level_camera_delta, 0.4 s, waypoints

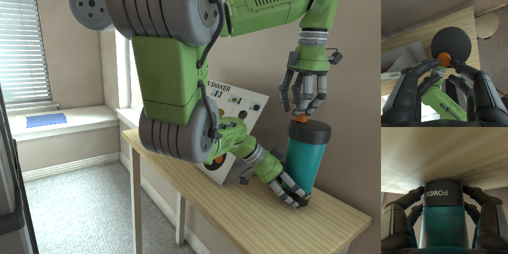R 313 391 585, 79 62 -6, 8 0 100, 69, tips 18 -45 147, 18 41 146, -18 40 147, -18 -43 146. L 276 155 589, 0 100 0, 24 0 -97, 16, tips 18 16 147, 18 -16 146, -18 -16 146, -18 17 146. Base. Camera 420, 2 35 94, 100 -5 0

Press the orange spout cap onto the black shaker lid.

R499500500500500500505t500497500i500503500m500503500r500498500 L504476493500500500545t500525500i500475500m500475500r500525500 B500500500
